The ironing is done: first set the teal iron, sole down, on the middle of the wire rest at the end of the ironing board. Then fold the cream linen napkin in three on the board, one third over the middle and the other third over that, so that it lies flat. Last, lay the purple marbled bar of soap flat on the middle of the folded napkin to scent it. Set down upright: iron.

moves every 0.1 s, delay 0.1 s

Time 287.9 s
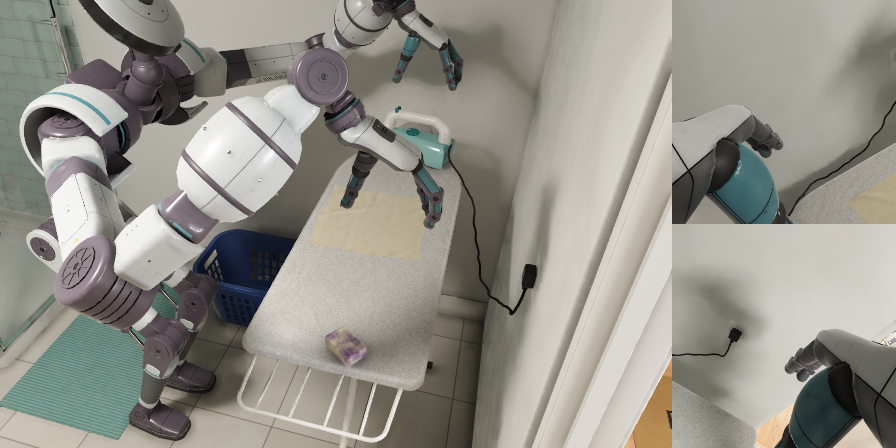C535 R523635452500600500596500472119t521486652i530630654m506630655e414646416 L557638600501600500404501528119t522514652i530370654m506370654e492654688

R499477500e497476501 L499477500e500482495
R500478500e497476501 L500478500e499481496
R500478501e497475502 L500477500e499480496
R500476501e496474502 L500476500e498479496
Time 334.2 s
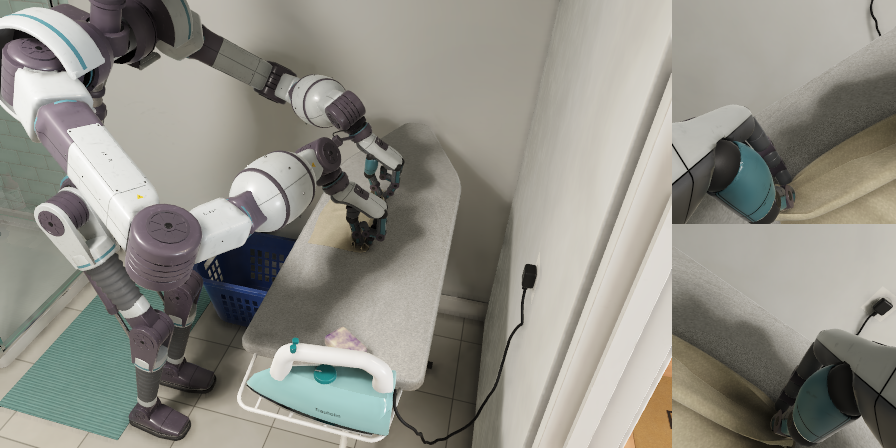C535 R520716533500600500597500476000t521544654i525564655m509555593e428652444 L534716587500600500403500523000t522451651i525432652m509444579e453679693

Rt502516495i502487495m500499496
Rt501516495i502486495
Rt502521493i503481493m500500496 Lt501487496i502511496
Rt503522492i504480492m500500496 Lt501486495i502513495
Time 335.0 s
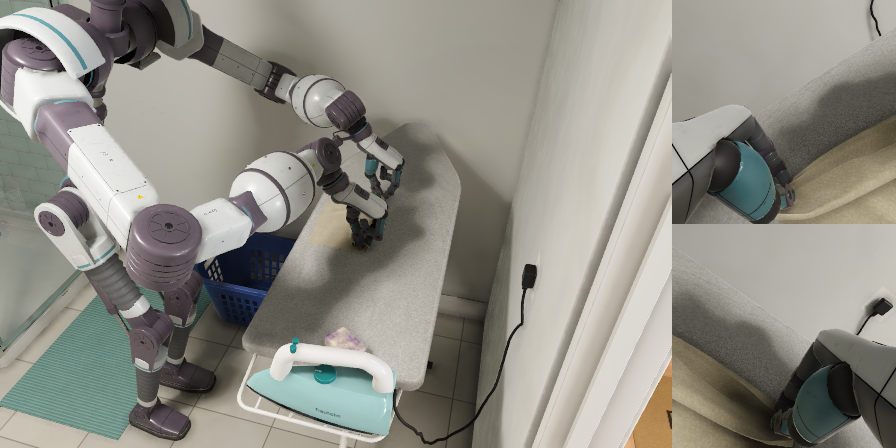C535 R520716533500600500597500476000t521545654i525563655m509554584e428652444 L534716587500600500403500523000t522451651i525432653m509444579e453679694

Rm500500497
R501499499m500501497 L501499500
R501495499 L500494501
R499486500m500501499 L498485501
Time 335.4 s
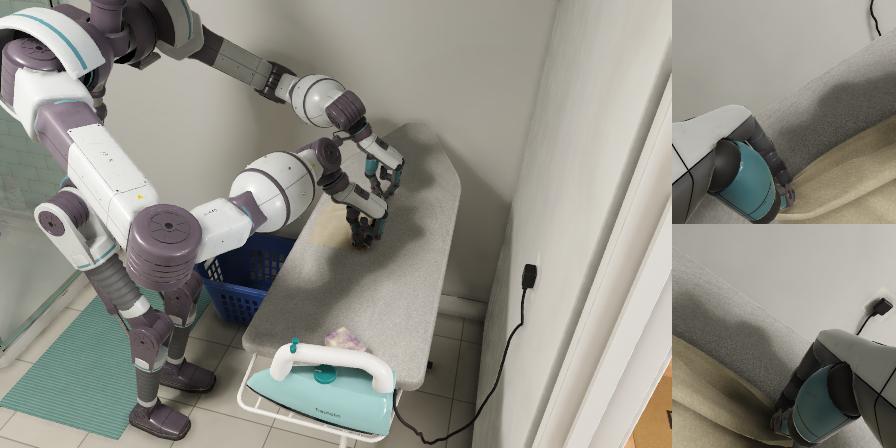C535 R520715533500600500597500476000t521545654i525563655m509554580e428652444 L534716587500600500403500523000t522451651i525431653m509444579e453679694

R495477501 L495476502
R493478502 L494478501
L496489501
hold
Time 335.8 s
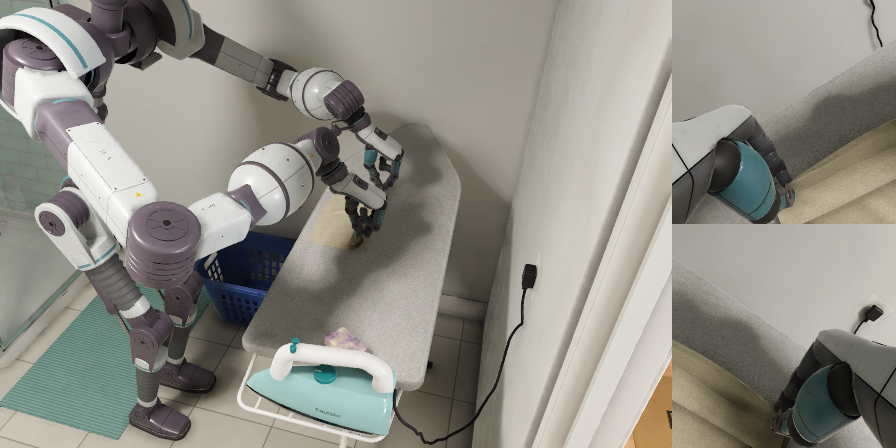C535 R519708533501600500597499475000t521545654i525563655m509555579e428649442 L533708588500600500403500523000t522450651i525431653m509444579e454677695

hold
R501500500
hold
hold
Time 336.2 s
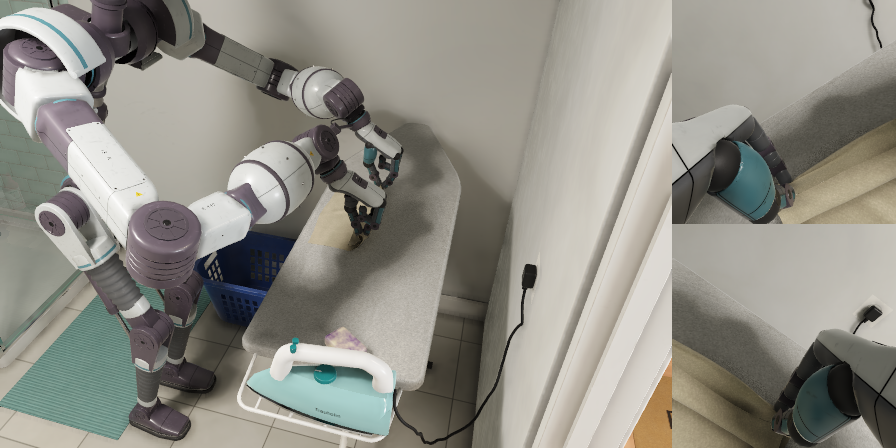C535 R519708533500600500597500475000t521545654i525563655m509555579e428649442 L533708588500600500403500523000t522450651i525431653m509444579e454677695

R499499500 L499499500
L499500500
hold
hold
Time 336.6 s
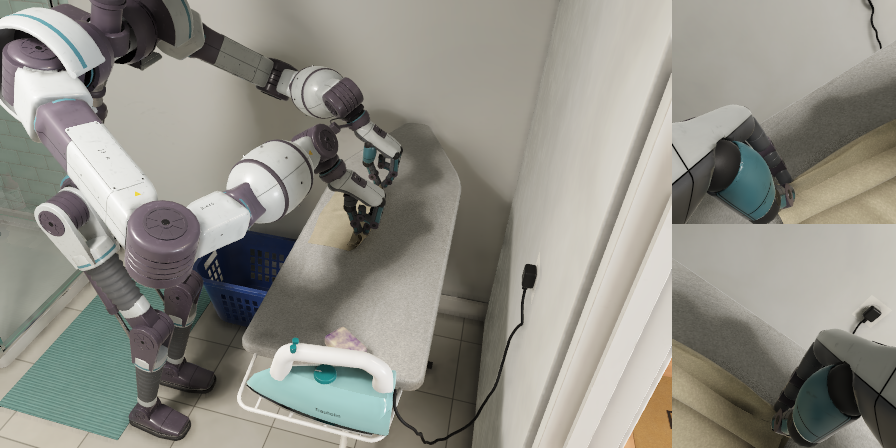C535 R518707533500600500597500475000t521545654i525563655m509555579e428649442 L532707588500600500403500523000t522450651i525431653m509444579e454677695

hold
R493488502e502492498 L493487502
R486476504e501487495 L487475504
R480469506 L481468505i502514495
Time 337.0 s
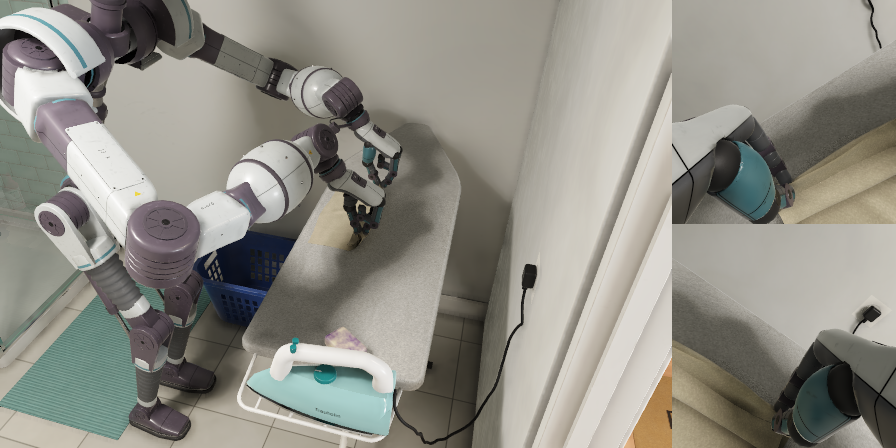C535 R517706533500600500597500475000t521545654i525563655m509555579e428648442 L531706588500600500403500523000t522450651i525431653m509444579e454677695

R476474507 L477473505
R476479506 L476479506
R478485505 L479484506t501485495
R484492504 L484492504
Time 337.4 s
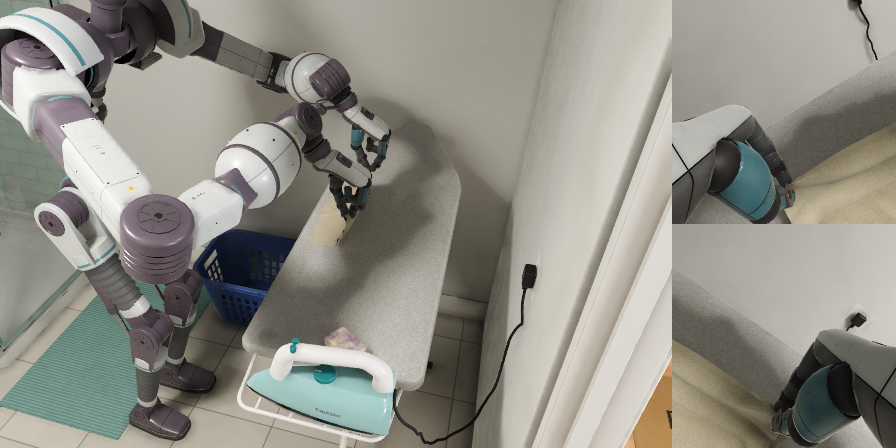C535 R509695536501600500597499475000t521545654i525563655m509555579e427644439 L523694591501600500403501523000t522451651i525432653m509444579e454673699

R492497502 L491497502e500495505
R502501499e503496501 L502501499500500501500t502484494i503515494
R511505497 L511504497
R520510495500500501500 L519510495
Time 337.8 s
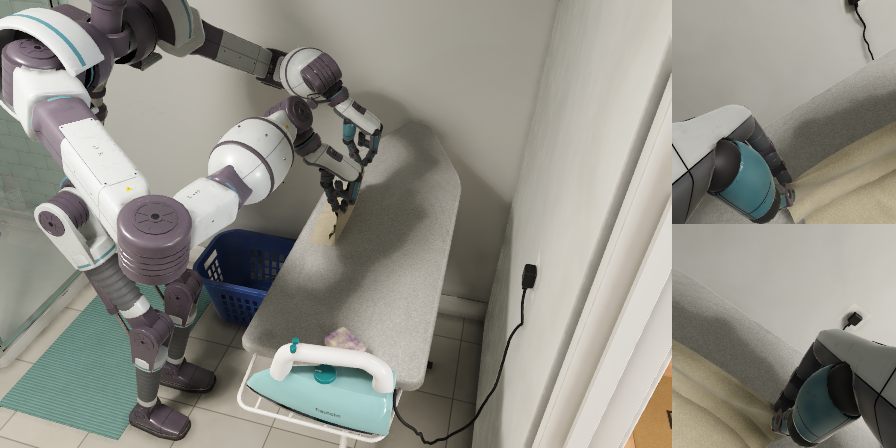C535 R505693536501600500597499475000t521545654i525563655m509555579e427644439 L519692592500600500403500523000t522450652i525432653m509444579e453671701

R524517494 L524517494
R527522493 L527523493
R528527493e503508507 L528527493
R526529493e503508507 L525529493
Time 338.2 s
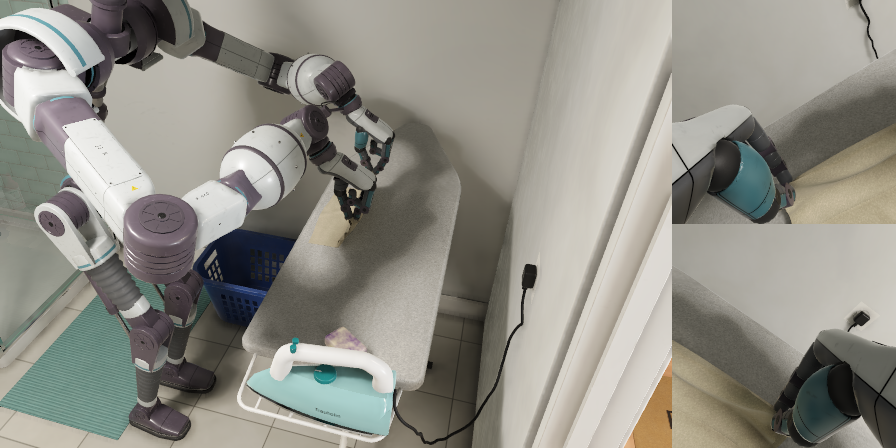C535 R514699534499600500597501475000t521545654i525563655m509555579e428645441 L528698589499600500403499523000t523450652i526432653m509444579e455674697

R522527494 L522528494
R517525495 L517525496
R514520496 L514520497
R510515497 L510515497
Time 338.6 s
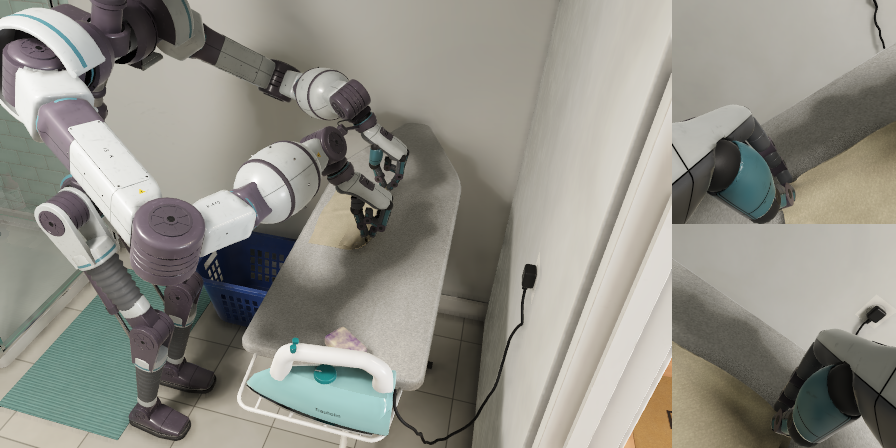C535 R523710532499600500597501475000t521545654i525563655m509555579e429649444 L537709587499600500403499523000t523450652i526432653m509444579e456678692

R507510498 L507511498
R503506500 L503506499
hold
hold
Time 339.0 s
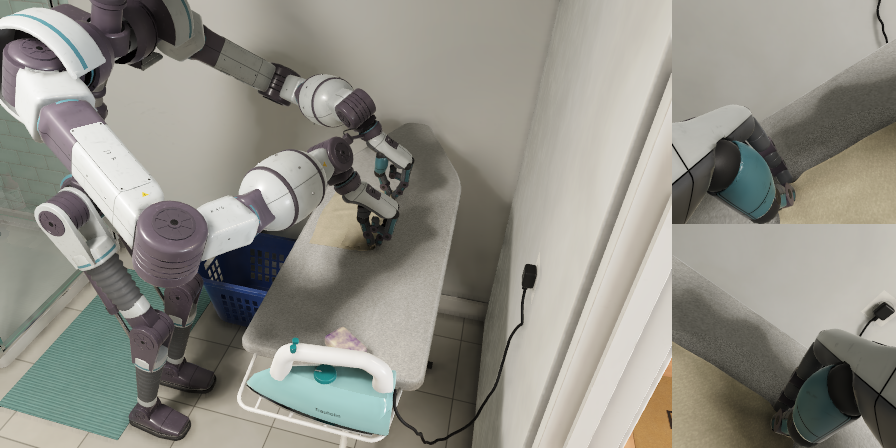C535 R526715531499600500597501475000t521545654i525563655m509555579e430651445 L540714586499600500403499523000t523450652i526432653m509444579e456679690

hold
hold
hold
R501501500 L501500500
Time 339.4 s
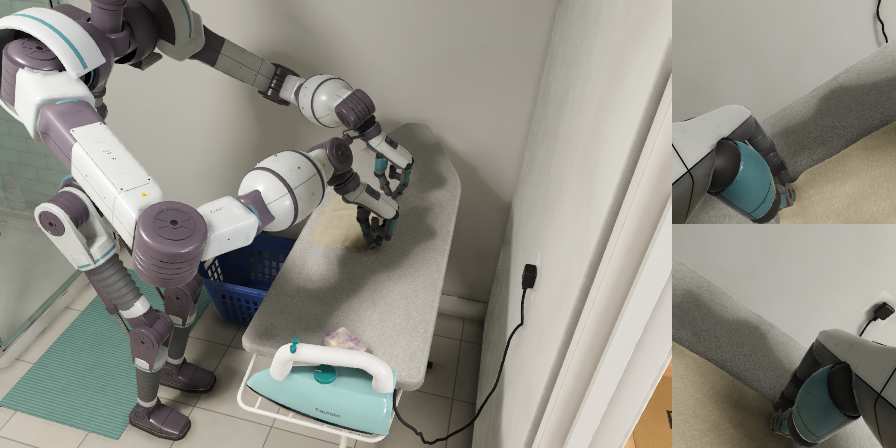C535 R526715531500600500597500475000t521545654i525563655m509555579e430651445 L540714586500600500403500523000t523450652i526432653m509444579e456679690

hold
hold
hold
Rt502521493i503483493m500500501 L501500499t501487495i501512495m500500501
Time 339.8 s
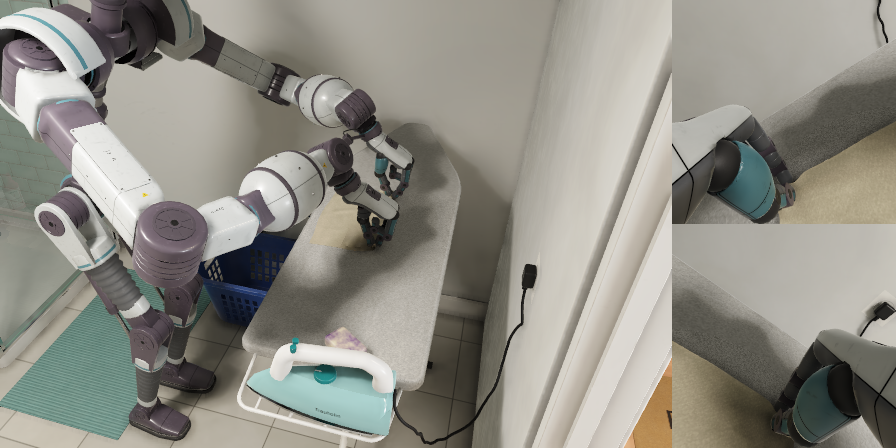C535 R526715531500600500597500475000t521545654i525563655m509555579e430651445 L540714586500600500403500523000t523450652i526432653m509444579e456679690

R501500499t501508497i501497498m500499506 Lt500499499i500502499m500501506
R503500499t500493499i497517501m500501509 L503501499t499512501i498490501m500500507
R506500498t500488500i497522501m500499512 L505501499t499516502i498485502m500501507
R509499498t500485501i497519500 L509499498t500515502i498486502m500500504
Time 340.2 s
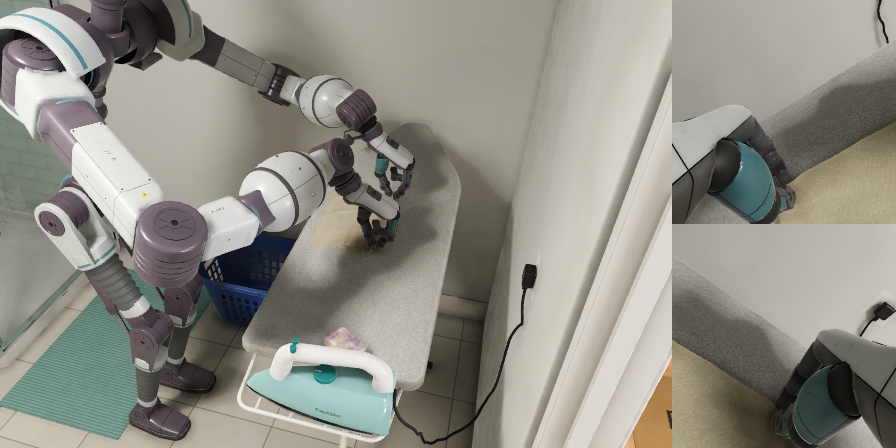C535 R527715531500600500597500475000t521544652i524571655m509555586e430651445 L541714586500600500403500523000t522456652i524427653m509445585e456679690

R511498497t500492500i499507499e505495502 L511498497i499493501m500500503
R513496497e506494502 L513496497t500502500m500500503
R513494496i500499500e506494503 L513494497
R511489498e505493502 L511488497m500500503
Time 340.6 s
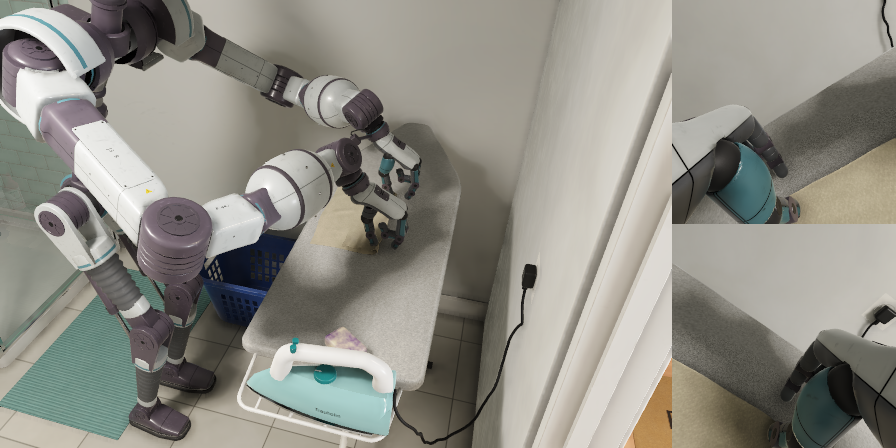C535 R532714530500600500597500475015t521533653i523583655m509554593e432650446 L546713585499600500403499523015t522467653i523417655m509445589e458679687

R507483498 L507484498i500501500
R499481500t500500501 L499482501m500500502
R490482502 L491482503
R478486505 L478486507e494493515
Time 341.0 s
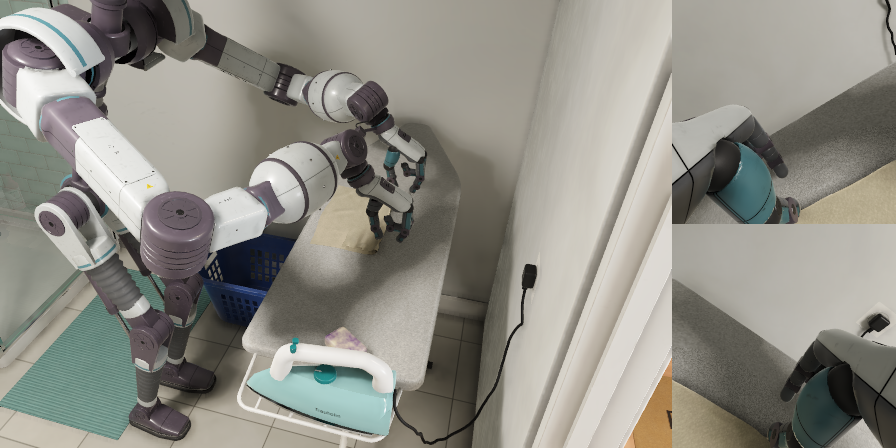C535 R533708529500600500597500475015t521533653i523583655m509554593e433647446 L547707584500600500403500523015t521467653i523417655m509445592e461678685

R466492507 L466492510500501500500e488494523
R459499509 L459499513e482496527
R456504510 L458504513
R458505508499500500500e486505490 L459505513
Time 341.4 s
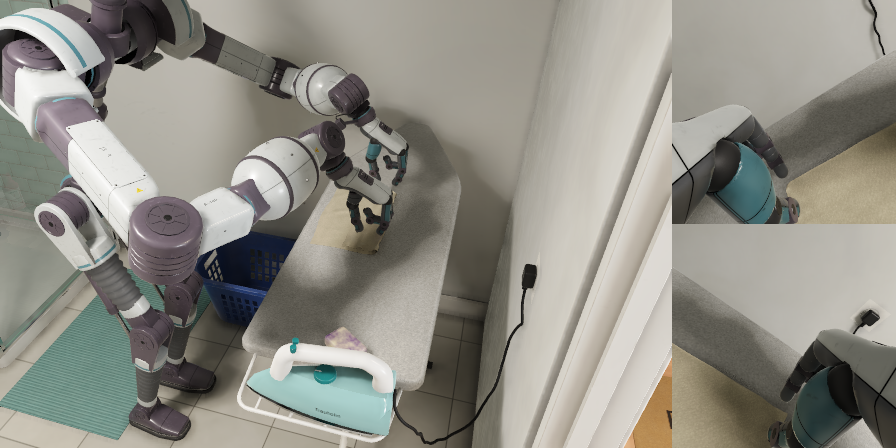C535 R520705532500600500597500475015t521533654i523583655m509554593e429647442 L534705588500600500403500524015t521467653i523417655m509446592e457676693

R458507509e487505491 L459506513
R458506508e487505492 L458507513
R458506509e488507493 L459506512
R466505507e491506495 L466505510500501500500
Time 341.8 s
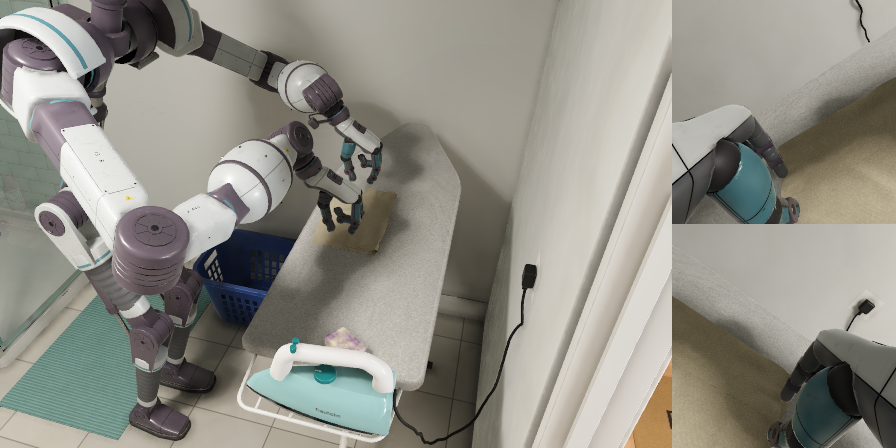C535 R502707535501600500597499475015t521533654i523583655m509554593e423650439 L517707594500600500403500524015t521467653i523417655m509446592e447674704

R475504505e494505496 L476504508
R488502503 L488503504
hold
R501501500 L500500500
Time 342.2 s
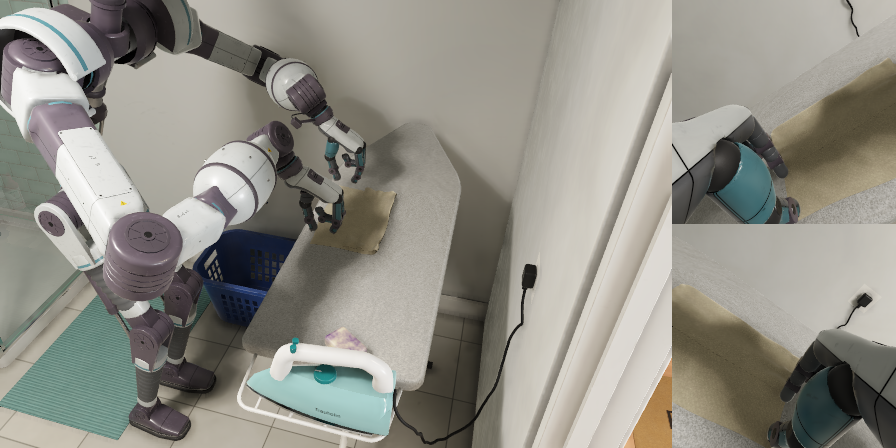C535 R493708537501600500597499475015t521533654i523583655m509554593e420652437 L508708596501600499403501524015t521467653i523417655m509446592e442672710

R500500500500499500500
R499500500
hold
R501502500t500499500i500501500 L501501499t500501500i500498500
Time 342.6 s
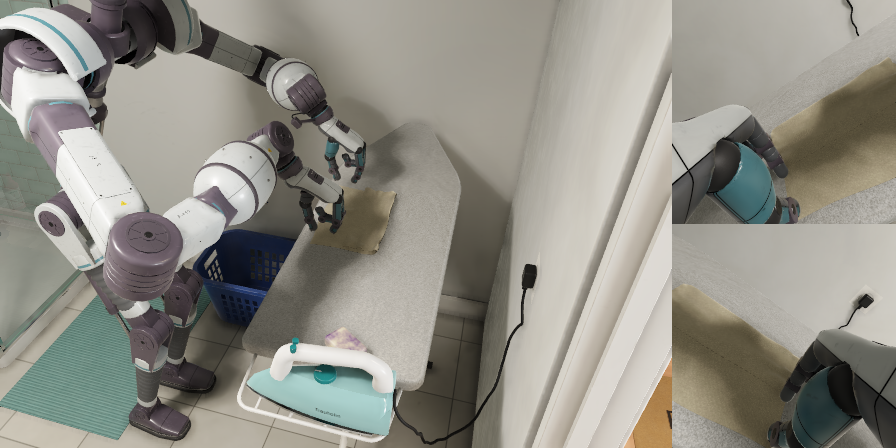C535 R493708537501600500597499476015t521533654i523583655m509554593e420652437 L508708596500600500403501524015t521467653i523417655m509446592e442672710

R503509500500497500500t500497500i500503500 L506509497500503500500t500504500i499496500
R504516501500495500500 L509516495500505500500
R503518500500496500500 L507518496500504500500
R502514500 L503514498
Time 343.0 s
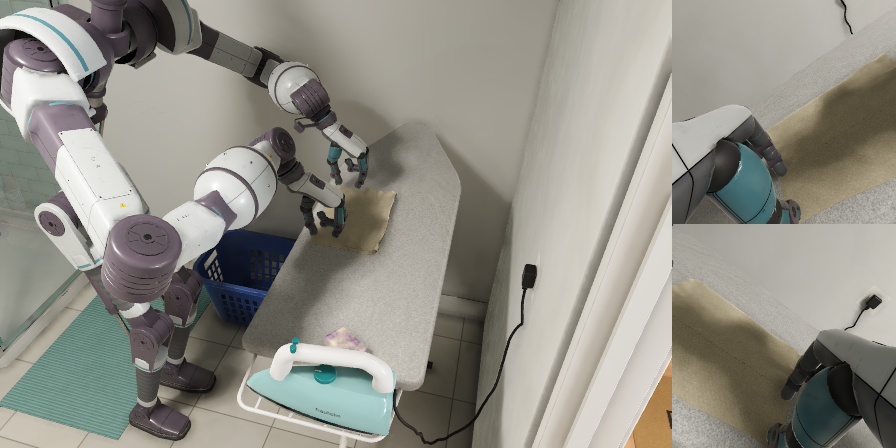C535 R494713538500600499598500480019t521530654i523586655m509554593e420653437 L510712595500600500404500528020t521470653i522414655m509445592e442673709

R501509500 L501510500
R500506500 L499507500
R499505500 L499504500
R500504500 L500505500
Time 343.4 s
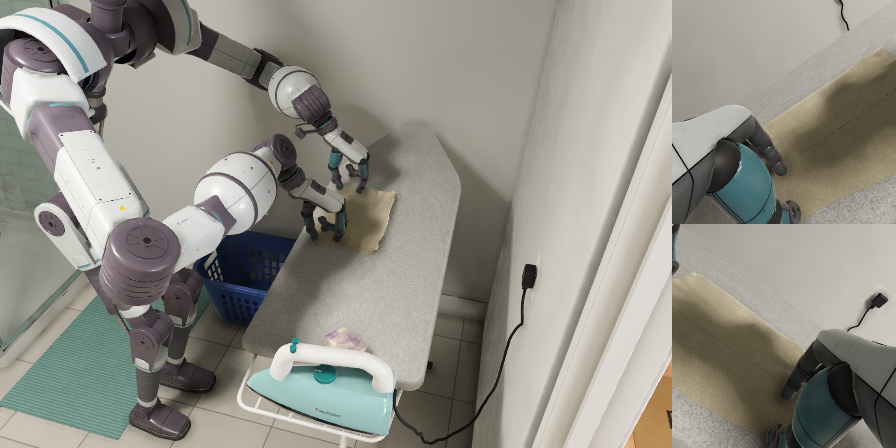C535 R495716538501600500598499481019t521530653i523586655m509554593e419655437 L511715595501600500404501529020t521470653i522413655m509445592e441674709

Rt501499500 L500504500
R501503500500500500500t501498500
hold
R500503500 Li500501499
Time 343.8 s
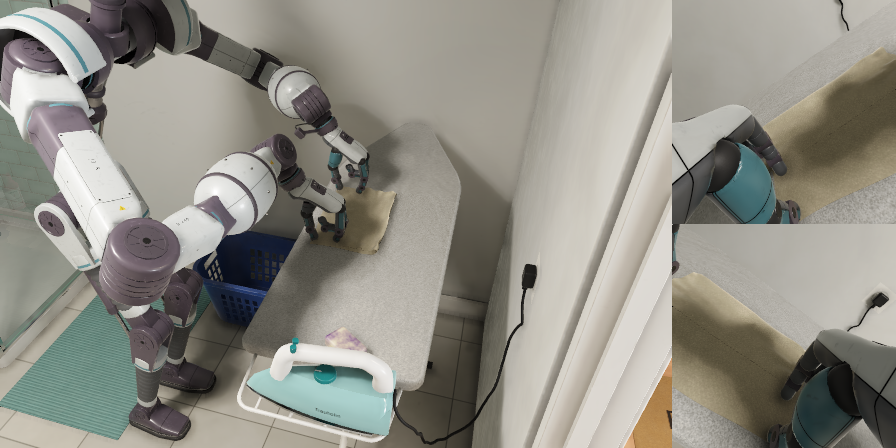C535 R495716538500600500598500481019t521530653i523586655m509554593e419655437 L511715595501600499404501529020t521470653i522413655m509445592e441674709

Ri499501500
hold
Rt502498500 Lt501501501
R501503499t501502500i500497500 L501503499500500500500t501498501i500501501
R502503499t501504500i501495500 L502503499t500496500i500502501
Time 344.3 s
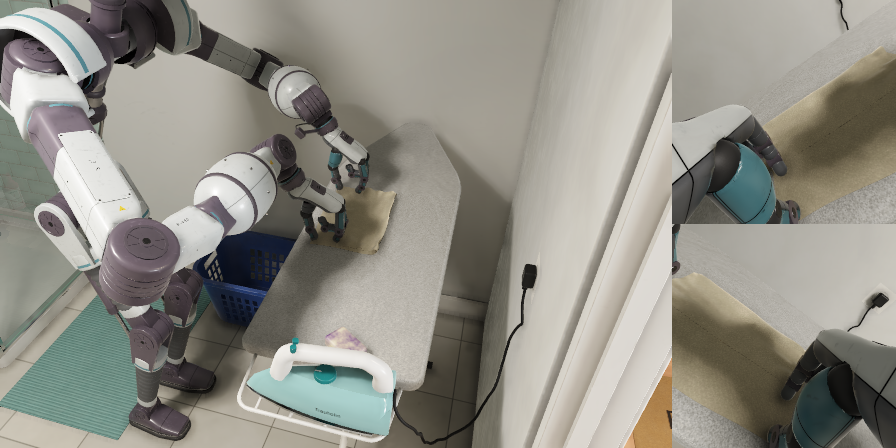C535 R495716538501600500598499481019t521530653i522586655m509554593e419655437 L510715595500600500404500529019t521469653i523414654m509445592e441674709

R503503499 L504503499500500500500t500495500i500503501
R504503499i501495500 L504503499t501493500i501505500
R504503499t500505500i500495500 L504503499i501506500
R504503499i500495500 L504503499t501495500i501506500
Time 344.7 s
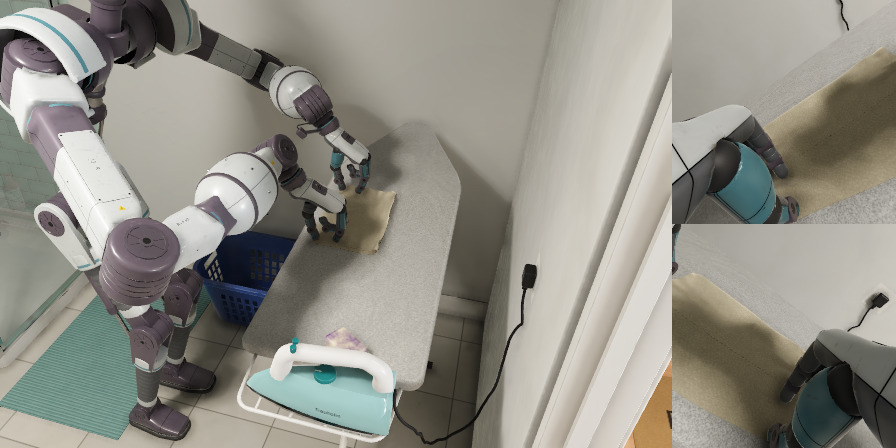C535 R496716537500600500598500481015t521532653i523581655m509554593e419655437 L511715594500600500404500529013t521465654i523418655m509445592e441675708

R504503499t500505500i500495500 L504503499t500493499i500506500
R504503499t501505500i501495500 L505503498t500493499i500506500
R504503499t501506500i501495500 L504503498t500494500i501506500
R504503500t500506500i500494500 L504503498t500496500i501505500
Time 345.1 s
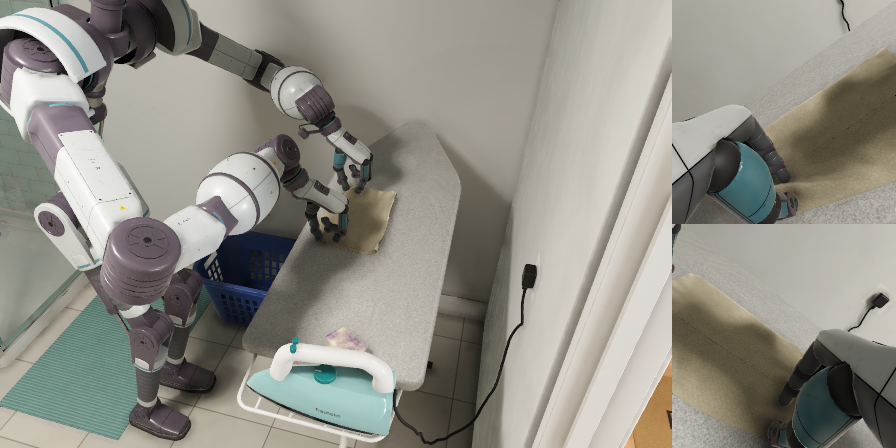C535 R497716537500600500598500481009t521535654i524575655m509554593e419655438 L513715594500600500404500529003t521459653i524427655m509445592e442675707

R504503500t500507499i500494500 L503503498t500496500i501505500
R504502499t501508499i501494500 L504503498t500494499i500505500
R505503499t501507500i501494500 L504503499t501493499i501505500
R504503499i501494499 L504503499t501494500i501505500
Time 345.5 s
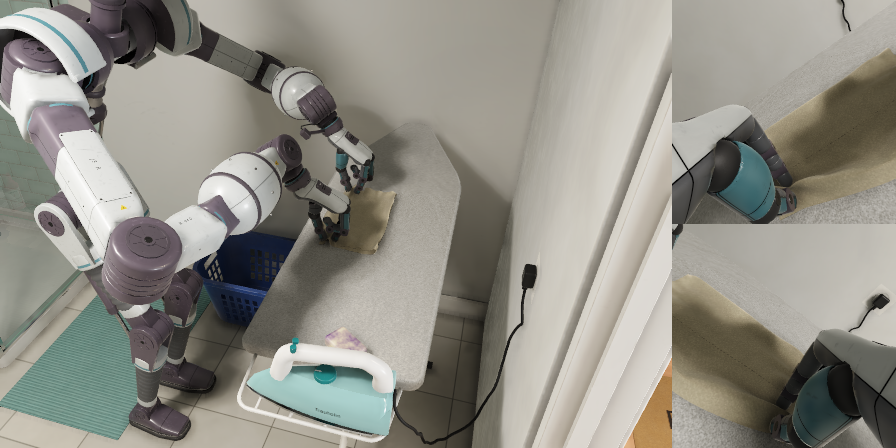C535 R498716537501600500598499481000t522542653i525568655m509554593e419655438 L514715593500600500404500529000t521456653i525433655m509445592e443676707

R503502499t500505500i501495499 L503502499t500495500i501504499
R502503499t500507499 Lt500494500i500505499
Rt500508499i500497499 Lt500496499i500503499
Rt500509499 Lt501491498i501507498m500500499
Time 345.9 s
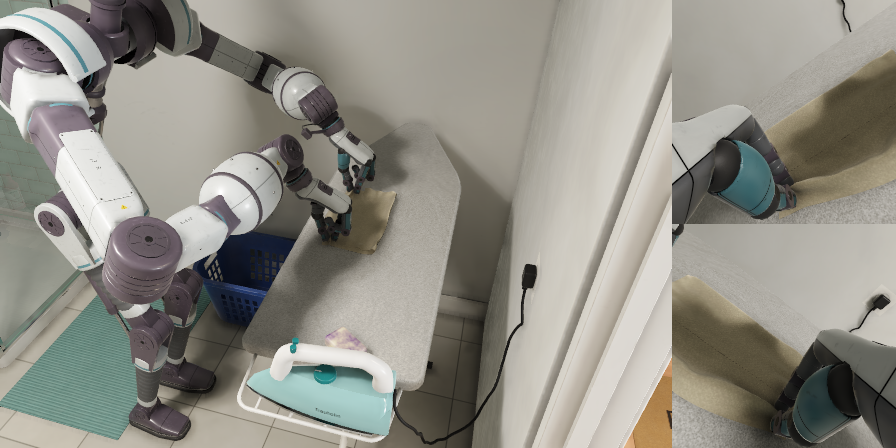C535 R499715537500600500598500481000t521544654i525564655m509554593e420655438 L515715593500600500404500529000t521455655i525436655m509445592e443676706

Rt500506498 Lt502487496i502511496m500501496
Rt501510497i501492498m500500498 Lt502484495i503515495
Rt502515495i503486495m500499496 Lt502480493i503518493m500500496
Rt502519493i503482493 Lm500500496
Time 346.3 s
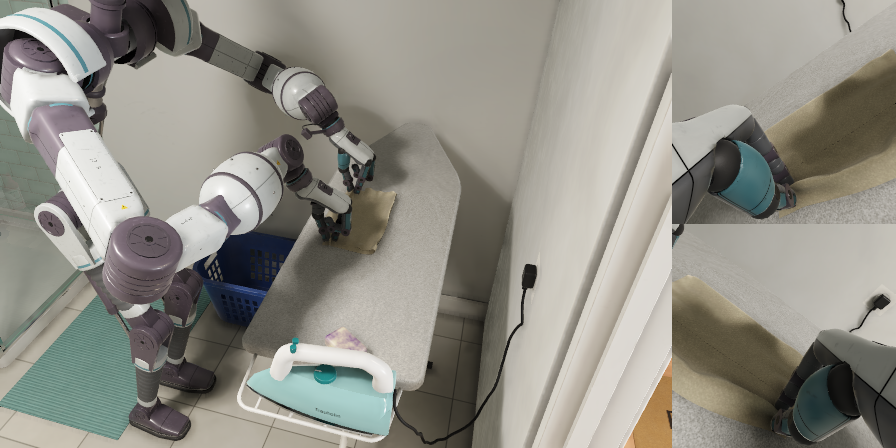C535 R499715537500600500598500481000t521545654i525563655m509554591e420655438 L515715593500600500404500529000t521454654i526436655m509446588e443676706

Rt502521493i503483493m500500496 Li503518493m500500496
Rm500500496 L501503500m500500496
Rm500500496 Lm500500496
Rm500500496 Lm500500496
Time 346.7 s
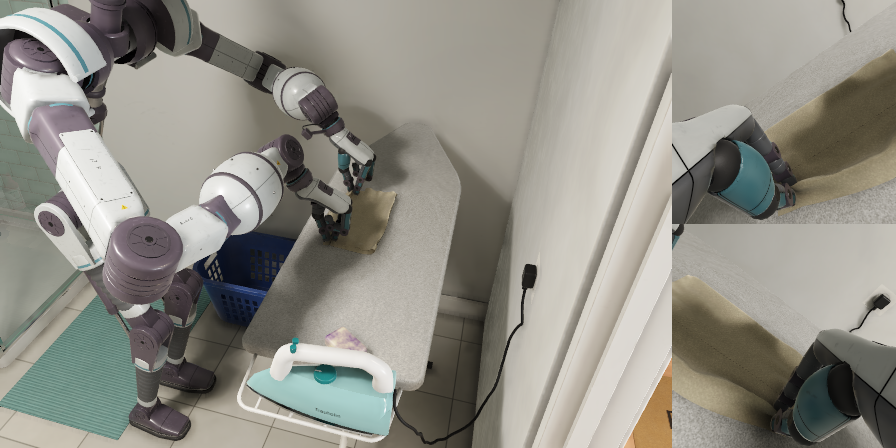C535 R499715537500600500598500481000t521545654i527563655m509553585e420655438 L515715593500600500404500529000t520452654i530438655m509446583e443676706

R502501499m500500496 L502501501m500500497
R503496499m500500496 L502496501m500499498
R505490499m500501497 L505490500m500499498
R508482498m500501498 L508482498m500499498
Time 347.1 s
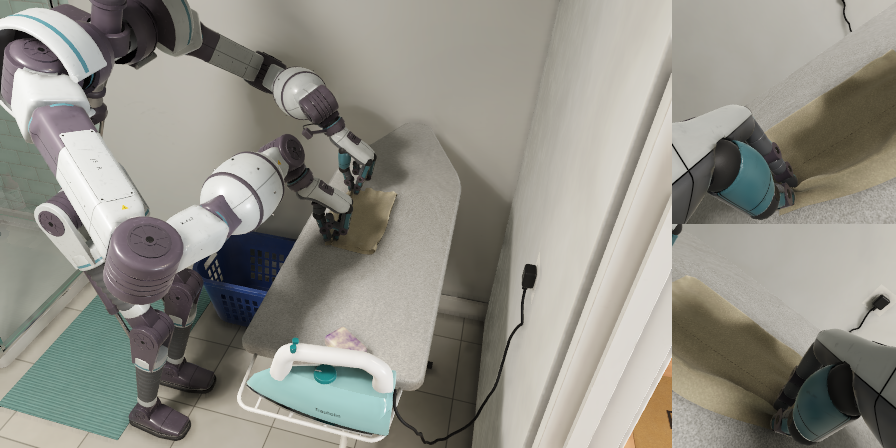C535 R499715537500600500598500481000t521545654i527564655m509553581e420655438 L515714593500600500404500529000t520452654i531438655m509445580e443676706

R508482498m500502498 L509482497m500499499
R506489498 L506489498
hold
R500501500
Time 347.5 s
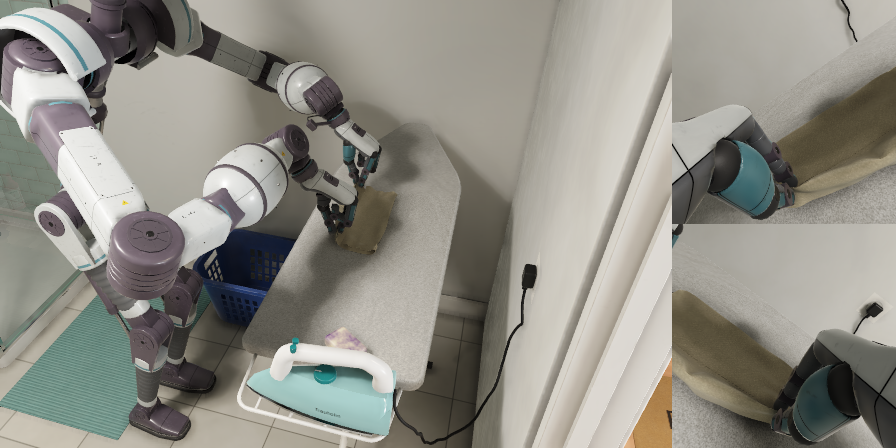C535 R502709536501600500598499481000t521546654i527564655m509556579e421652438 L518709592500600500404500529000t520452654i531438655m509444578e446674704

hold
hold
hold
R502497499 L502497500
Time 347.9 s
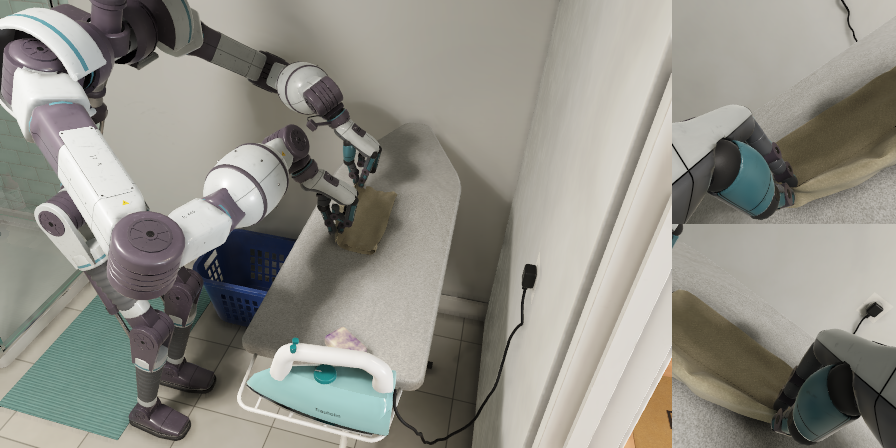C535 R502709536501600500598499481000t521546654i527564655m509556579e421652438 L518709592500600500404500529000t520452654i531438655m509444578e447675704

R505494497e502492498 L506494500
R513490495 L514490498
R521489493 L521489495
R528491492 L527491492
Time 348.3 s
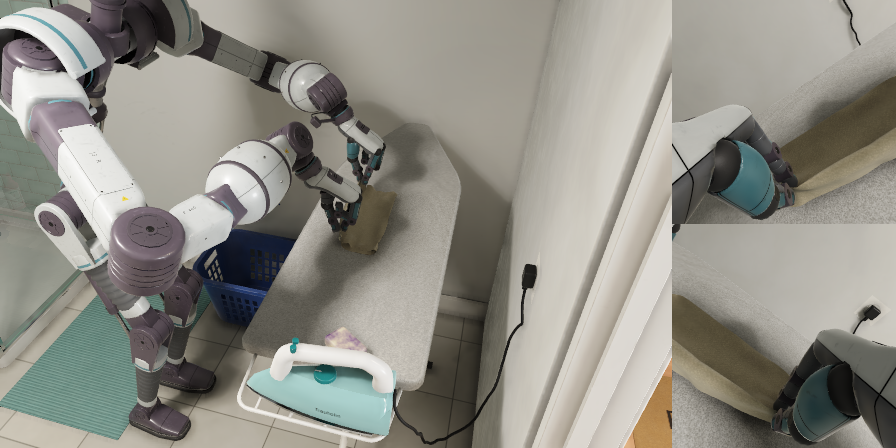C535 R506706535501600500598499481000t521546654i527563655m509556579e422649438 L522706592500600500404500529000t520452654i531438655m509444578e448674703

R530495491 L530495491
R531501491e508495505 L530502492
R529507492e508497505 L528507493
R523512494 L522512494
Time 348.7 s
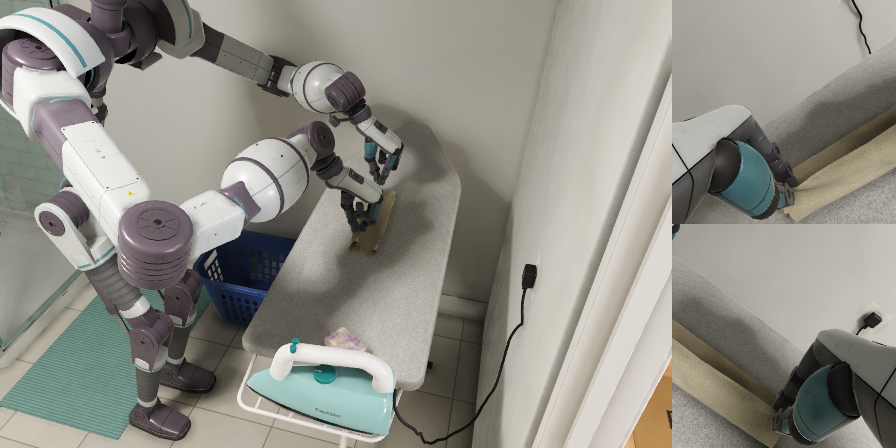C535 R519705531500600500598500481000t521546654i527563655m509556579e426647440 L535705588499600500404499529000t520452654i531438655m509444578e455675695

R517516495 L517516495
R511515497 L511515497
R507514498 L506514498
R503512499 L503513499e499501500
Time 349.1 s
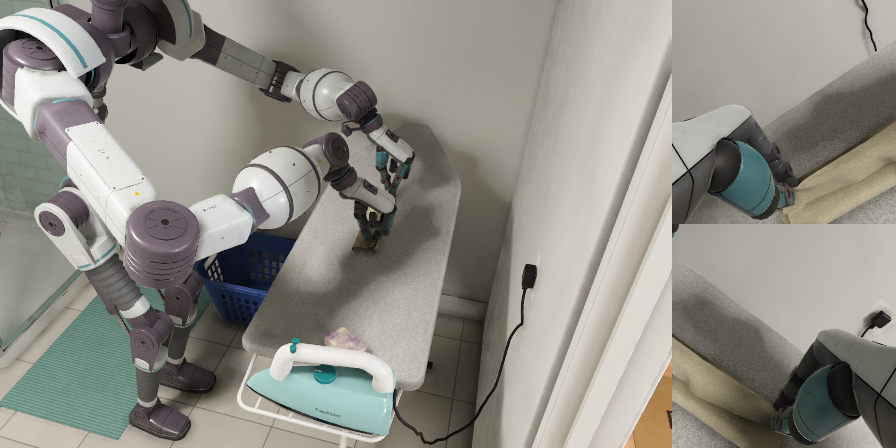C535 R524711529500600500598500481000t521546654i527563655m509556579e427649442 L540711587499600500404499529000t520452654i531438655m509444578e456677692

R501509500 L501510500e499500500
R500506500 L501505501500500500500
R500503500 L500503500
hold
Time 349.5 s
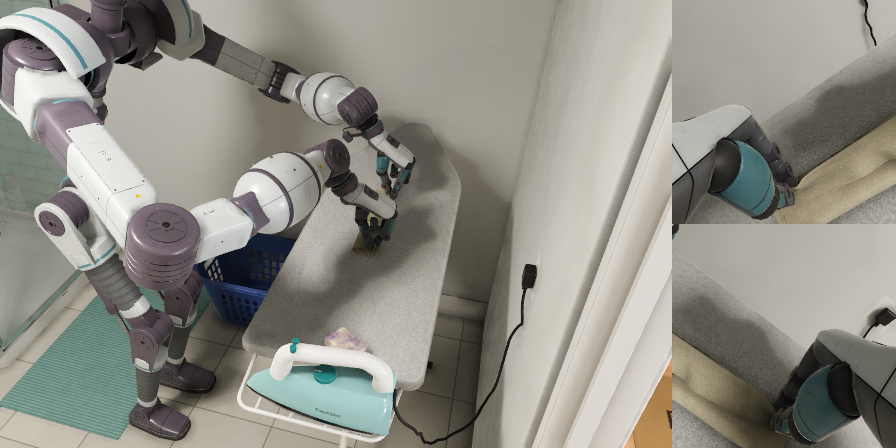C535 R525714529501600500598499481000t521546654i527563655m509556579e427650442 L541714587499600500404499529000t520452654i531438655m509444578e456678691

hold
R501500500t502519494 L501500500
R503500499t501512496i500490496m500499503 L503500499t503489496i497510496m500501503
R507500498t501500498i498505499m500500507 L506500498t502502498i495496499m500502509
